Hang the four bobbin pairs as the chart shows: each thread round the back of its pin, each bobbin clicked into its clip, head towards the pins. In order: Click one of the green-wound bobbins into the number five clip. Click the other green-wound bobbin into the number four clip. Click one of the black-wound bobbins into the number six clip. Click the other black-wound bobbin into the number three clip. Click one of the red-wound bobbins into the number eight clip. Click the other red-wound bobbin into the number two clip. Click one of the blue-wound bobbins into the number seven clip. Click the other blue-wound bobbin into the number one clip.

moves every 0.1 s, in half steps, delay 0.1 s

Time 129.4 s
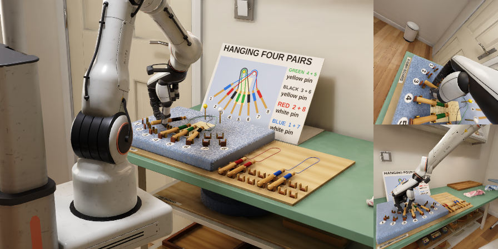C519 R481657709503600501450500587000t521552676i523581678m510564589r486561580l469560572e466536602

R503506497
R503506497
R501508496
R500506497
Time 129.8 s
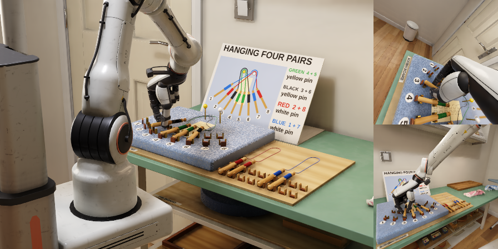C519 R481659709503600501450501587000t521552676i523581678m510564589r486561580l469560572e467537603

R500504497
R500504497
R500504497
R500504497
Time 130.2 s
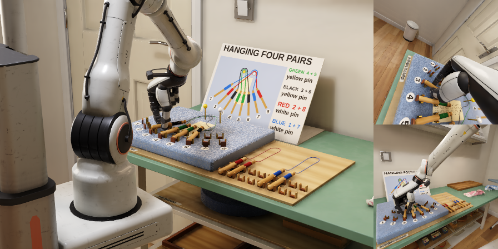C519 R481661709503600501450501587000t521552676i523581678m510564589r486561580l469560572e467537604

R500502497
R500502497
R500502497
R500502497
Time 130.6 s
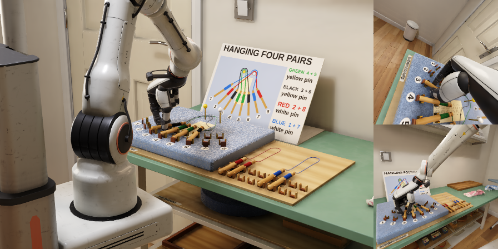C519 R481661709503600501450500587000t521552676i523581678m510564589r486561580l469560572e467537604

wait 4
R501500496
hold
hold
hold
R500500497t502508498i501490497
Rt500502499i500498499
Rt500499500i500501500
Rt500499500i500501500
Rt500498500i500501500
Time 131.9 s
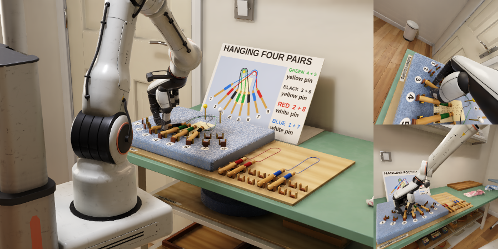C519 R481662709503600501450500587002t521551676i522583678m510564589r486561580l469560572e467537604

Rt500497500i499502500
Rt500495500i499505499m500500503r500499502l500499502
Ri499505500m500495506r500500505l501497507
Rm499499508r500498505l501498505
